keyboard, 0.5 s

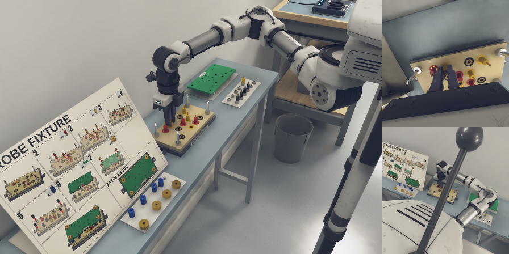R -77 661 885, 0 100 0, 51 0 86, 12. Base. Camera 710, -1 61 79, 100 1 0

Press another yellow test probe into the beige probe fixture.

> f5 s1 x11
